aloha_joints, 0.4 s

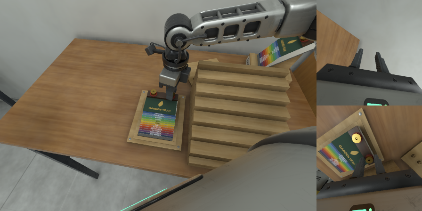R joints 88 52 -100 116 -97 80 22, 385 -195 64, 0 -1 -100, 69 -73 0, 28. L joints 111 66 -135 116 164 39 -154, 568 278 194, 96 -15 -23, 23 -4 97, 36. Torso joints 484. Base. Head -23 55. Camera 107 -28 446, 53 -22 -82, -39 -92 0
[1.933, 1.147, -2.349, 2.031, 2.866, 0.685, -2.691, 0.33, 1.530, 0.900, -1.748, 2.031, -1.687, 1.401, 0.384, 0.25, 0.484, 0.000, 0.000, 0.000, -0.398, 0.958]

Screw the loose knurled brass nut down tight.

[1.936, 1.148, -2.350, 2.032, 2.870, 0.684, -2.694, 0.33, 1.557, 0.901, -1.779, 2.034, -1.678, 1.379, -0.500, 0.25, 0.483, 0.000, 0.000, 0.000, -0.398, 0.957]
